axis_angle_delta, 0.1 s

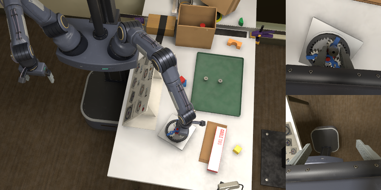R 409 -176 439, 0 0 -100, 0 -100 0, 110. L 454 526 68, 0 -1 -100, 100 -9 0, 30. Base. Camera 1100 454 1792, -44 -9 -90, -13 99 -4

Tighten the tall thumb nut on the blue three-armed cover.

right position: 0.0 0.0 0.0; rotation: 0.83 -0.55 0.01 0.1
left position: 0.0 0.0 0.0; rotation: 0.00 0.00 1.00 27.0
base: 0.0 0.0 0.0
